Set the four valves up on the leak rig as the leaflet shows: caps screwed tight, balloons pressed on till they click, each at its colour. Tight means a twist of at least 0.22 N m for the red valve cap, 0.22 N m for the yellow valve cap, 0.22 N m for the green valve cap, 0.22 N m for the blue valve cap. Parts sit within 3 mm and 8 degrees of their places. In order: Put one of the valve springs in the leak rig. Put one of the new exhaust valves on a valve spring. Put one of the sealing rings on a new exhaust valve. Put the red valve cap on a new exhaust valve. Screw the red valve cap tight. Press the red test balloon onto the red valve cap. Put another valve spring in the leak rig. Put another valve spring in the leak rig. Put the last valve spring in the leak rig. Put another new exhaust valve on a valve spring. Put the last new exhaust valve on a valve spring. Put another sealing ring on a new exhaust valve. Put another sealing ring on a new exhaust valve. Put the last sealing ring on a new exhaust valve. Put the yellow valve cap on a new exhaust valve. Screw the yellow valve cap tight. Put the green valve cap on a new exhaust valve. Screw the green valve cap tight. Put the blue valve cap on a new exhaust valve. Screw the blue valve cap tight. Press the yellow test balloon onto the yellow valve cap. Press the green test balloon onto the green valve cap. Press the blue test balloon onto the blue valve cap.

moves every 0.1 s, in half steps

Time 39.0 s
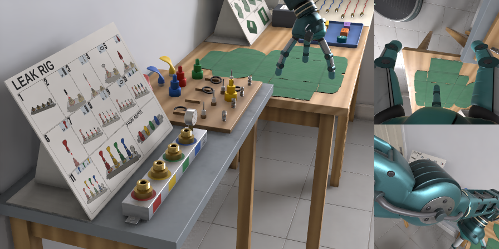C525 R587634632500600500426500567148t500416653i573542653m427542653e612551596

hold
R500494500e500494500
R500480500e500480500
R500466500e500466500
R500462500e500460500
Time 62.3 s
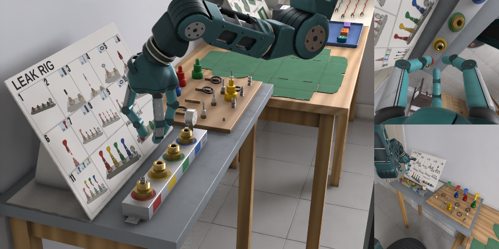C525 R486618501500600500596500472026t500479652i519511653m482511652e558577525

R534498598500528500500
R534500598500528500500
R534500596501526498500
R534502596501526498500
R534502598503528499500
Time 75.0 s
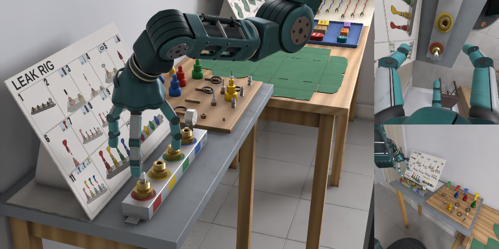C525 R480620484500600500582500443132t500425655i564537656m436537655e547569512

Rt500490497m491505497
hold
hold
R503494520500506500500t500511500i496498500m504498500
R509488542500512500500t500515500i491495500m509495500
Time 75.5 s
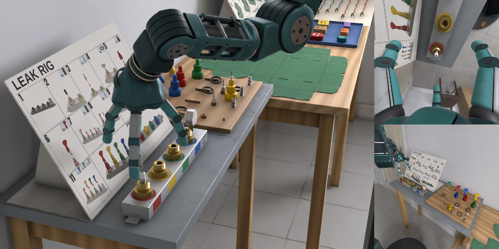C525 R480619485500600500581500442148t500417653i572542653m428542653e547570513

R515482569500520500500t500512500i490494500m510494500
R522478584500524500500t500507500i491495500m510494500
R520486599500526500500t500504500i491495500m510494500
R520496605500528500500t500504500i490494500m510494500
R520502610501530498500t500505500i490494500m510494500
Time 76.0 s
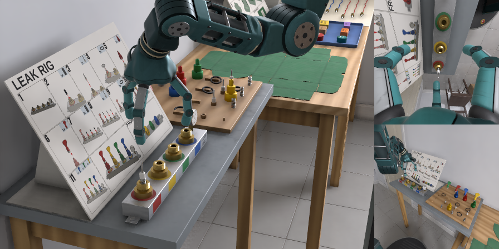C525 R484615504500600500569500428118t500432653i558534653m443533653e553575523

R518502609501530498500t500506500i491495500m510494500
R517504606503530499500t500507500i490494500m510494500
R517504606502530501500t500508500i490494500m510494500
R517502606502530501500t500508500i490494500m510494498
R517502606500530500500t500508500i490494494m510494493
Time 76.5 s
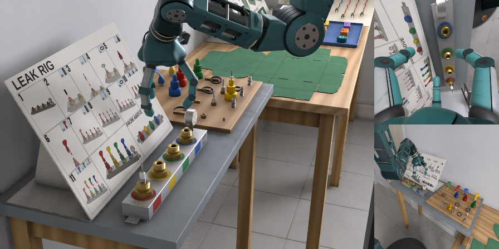C525 R489616534500600499545500411085t500443653i542524653m459524652e558578533

R517502606501528498500t500508499i490494489m510494488
R517500608503528499500t500509500i490494486m511494486
R518500609503530499500t500511495i491495489m504498494
R519504607502530501500t500512491i496498494m503498495
R516512599502528501500t500512487i497498497m502499498
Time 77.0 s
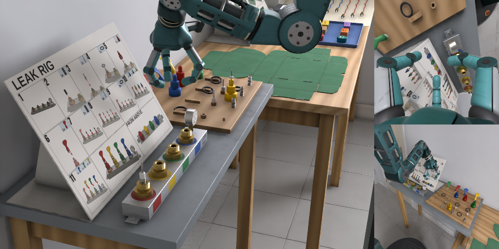C525 R493617562500600499521499402054t500459648i527516637m471517639e560578540

R514520592502524501500t500511490i501500500m500500499
R513530581502520501500t500506499i496498498m503498497
R512536576500518500500t500497503i499500500m501499500
R514540572501518498500t500499498m501499499
R514540572503518499500t500502494
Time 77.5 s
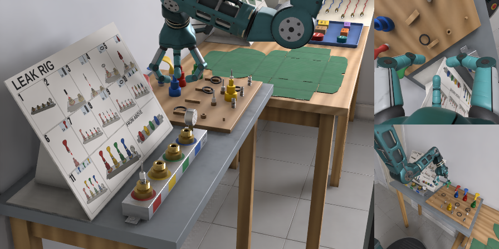C525 R496623581500600499504499400046t500466643i525515636m474515636e558577546

R512542565502516501500t500502497i498499499m502499499
R509544553502512501500t500500498i501500500m499500500
R505544530502508501500t500500499i499499499m502499499
R502544512t500503498i496498498m504498498
R500536500t500505498i494497497m506496497
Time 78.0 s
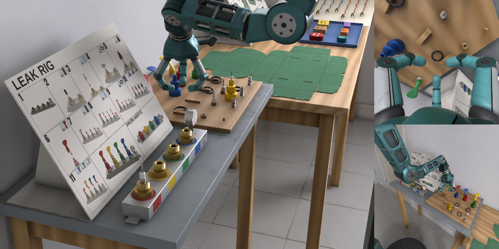C525 R498635594500600499493499400043t500468637i525515636m475515636e557577550

R501526498t500501500i502501501m498501501
R501514498
hold
hold
hold
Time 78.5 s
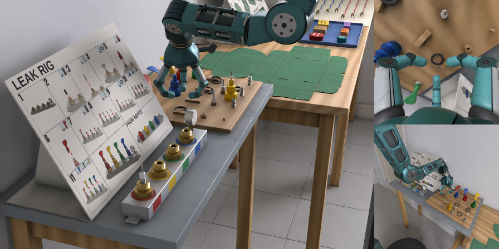C525 R498639594500600500493500400044t500470637i526515636m474515636e557577549

R498506499
R498514499
R497524501
R497530501
R498528499
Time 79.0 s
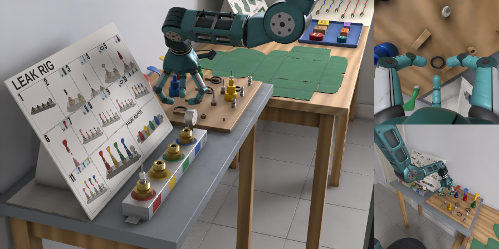C525 R498645594500600500493500400044t500470637i526515636m474515636e556576550

R498524499
R498518499
R500514500
R500510500
R500508500
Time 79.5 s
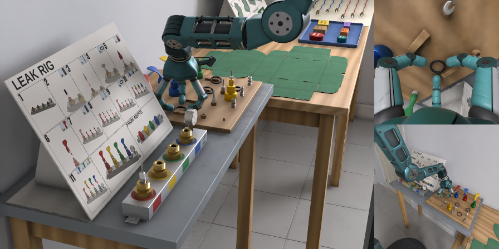C525 R498649594500600500493500400044t500470637i526515636m474515636e555576550

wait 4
R500502500
hold
R500502500
hold
hold
Rt500504500i498499500m502499500
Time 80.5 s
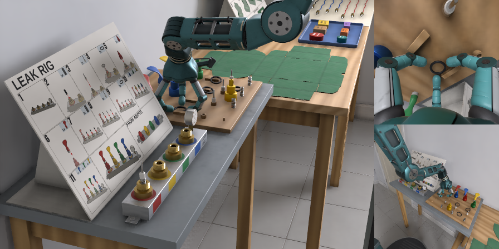C525 R497649594500600500493500400044t500470637i526515636m474515636e555576550

Rt500506500i496498500m504498500
hold
Rt500504500i496498500m504498500
Rt500503500i496498500m504498500
Ri496498500m504498500
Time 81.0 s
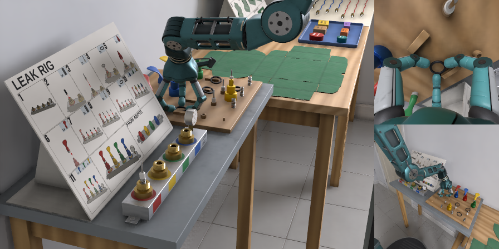C525 R498649594500600500493500400032t500476637i521512636m479512636e555576550

Rt500503500i496498500m504498500
Rt500503500i500500499m499500500
Rt500503500i500500499
Rt500504500
Rt500501500
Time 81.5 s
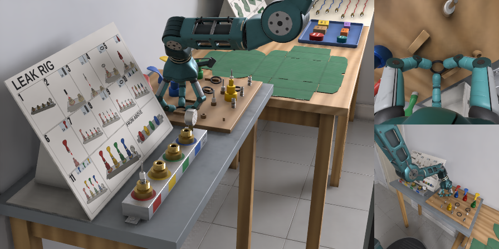C525 R498649594500600500493500400028t500481637i521512636m479512636e555576550

Rt500500499i497498499m503498499
Rt500501498i495497498m505497498
hold
Rt500501499i496498498
Rm504498498
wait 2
R500496500t500500499
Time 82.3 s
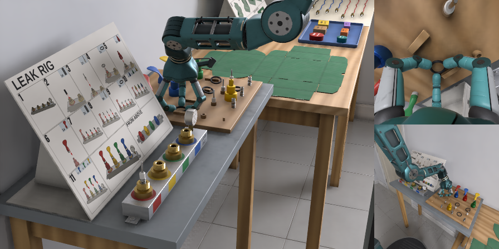C525 R498649594500600500493500400028t500481636i521512636m479512636e555576550

R500492500i497498498
R500486500i497498499
R500484500m503498499
R500482500
R500480500
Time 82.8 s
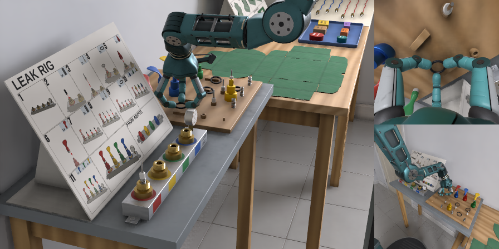C525 R498646594500600500493500400028t500480635i520512637m479512637e556576550

R500480500
R497482501
R498486499
R500490500m503498498
R500496500
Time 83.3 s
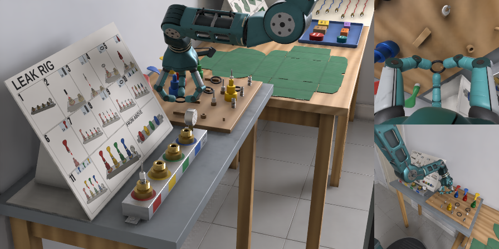C525 R497642594500600500493500400028t500480635i520512637m479512637e556576550

hold
hold
R500486500
R500472500
R502458501
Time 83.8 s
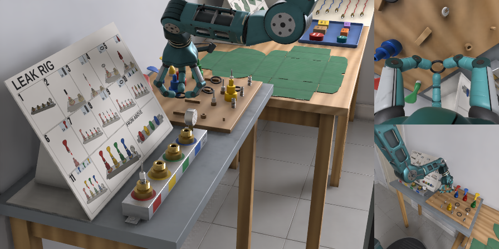C525 R497638594500600500493500400028t500480635i520512637m479512637e556576550

R502450496500498500500
R496448477500494500500
R493452454500488500500t500501500
R491456438500486500500
R491456432498484499500i497498498
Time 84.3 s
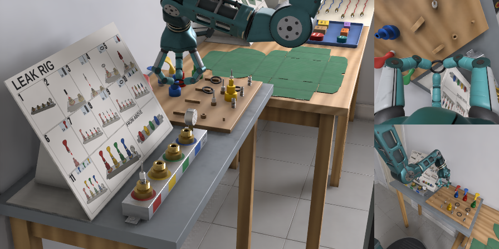C525 R496625584499600500501500400028t500480636i520512637m480512637e558577546

R489456431498484499500m503498498
R491458432498482499500i496497497m504498498
R489462431500484500500t500502499
R487470426500484500500
R486484417498482499500
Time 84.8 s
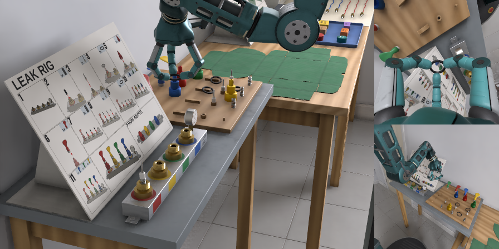C525 R494617568499600501514501401028t500480636i520512636m480512637e559578541

R487496410498482499500
R486502408498482499500
R485502410498482499500t500501499i497498498m503498498
R483500409498482499500i497498498m503498498
R483500409500482500500t500502499i497497498m503497498
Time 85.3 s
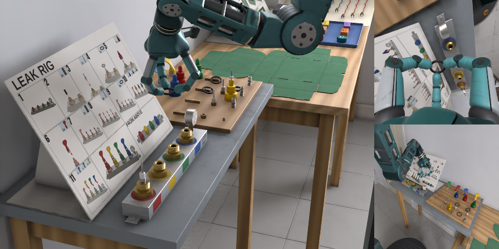C525 R490616543500600500531500405028t500480636i520512636m480512636e558578535

R483502409500484500500t500501499i497498498m503498498
R484506407498484499500
R484504407498482499500
R485502410498482499500
R485502410497482501500
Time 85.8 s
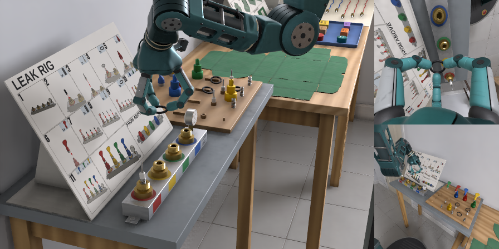C525 R486617519501600500546500411028t500480635i520512636m480512636e554576528

R486504408497482501500
R484504407500482500500
R483504409500482500500
R483506413498484499500m502498499
R483510420497486501500m502498499
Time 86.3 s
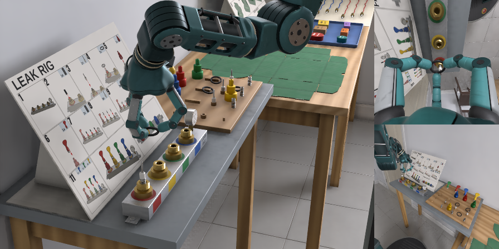C525 R482618496501600500558500419028t500480635i520512636m480512636e548571517

R481512430499488502500m502498499
R482514439500490500500t500502499i497497498m503497498
R486520455498492499500i497497498m503497498
R490526472i496497498m504497498
R496524488499498502500i496497498m504497498
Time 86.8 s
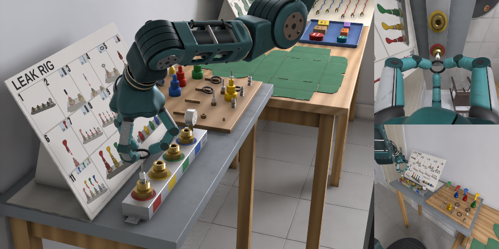C525 R479623484501600500564500423028t500480635i520512636m480512636e543566510

R499516497i498498499m502498499
R502510501i498498498m502498498
Ri498498498m502498498
R500500500i498498498m502498498
hold
hold
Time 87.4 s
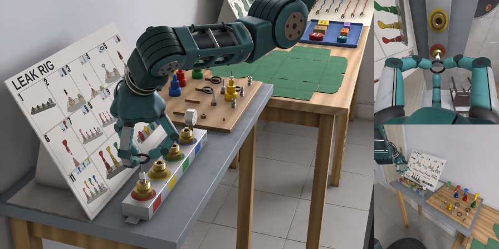C525 R479625484500600500564500423028t500480635i520512636m480512636e543566509

R500506500
R502514501
R503522499
R503526499
R500530500
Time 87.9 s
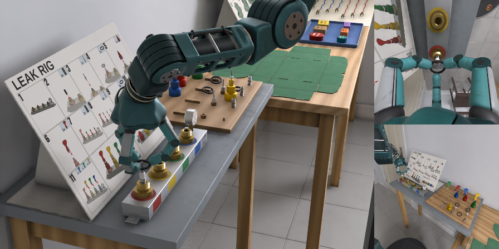C525 R479629483500600500564500423028t500480635i520512636m480512636e543566509

R500530500
R500530500i498498499m502498499
R500528500
R500522500
R500514500
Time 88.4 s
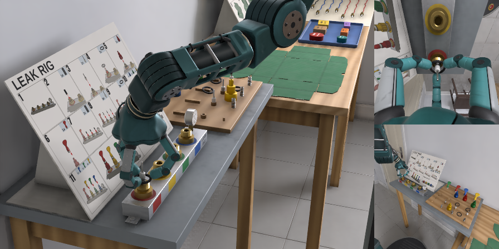C525 R479636483500600500564500423028t500480635i520512636m480512636e542565509

R500508500
hold
hold
hold
R499502502
R499504502
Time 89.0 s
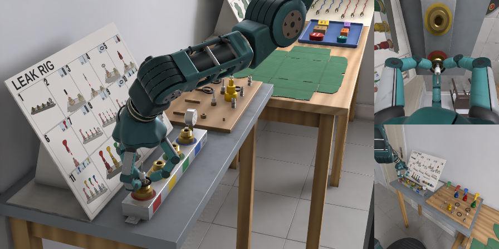C525 R479638484500600500564500423028t500480635i520512636m480512636e542565508

R500508500
R500510500i498498499m502498499
R500510500i498498499m502498499
R500512500i498497499m502497499
R500512500t500503499i498497499m502497499
